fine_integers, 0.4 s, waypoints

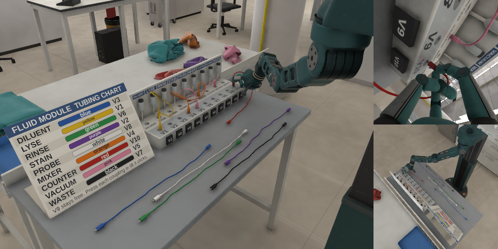R 645 -412 969, 89 -13 -44, 44 -3 90, 15, tips 0 30 107, 8 5 149, -7 4 149. Base. Camera -168 782 1625, 59 -60 -54, -72 -69 0
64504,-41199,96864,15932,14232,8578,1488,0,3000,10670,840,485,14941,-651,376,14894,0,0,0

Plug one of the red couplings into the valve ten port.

64346,-41212,95783,15991,14268,8562,0,0,2939,10657,88,163,14550,371,-121,14294,2,0,1
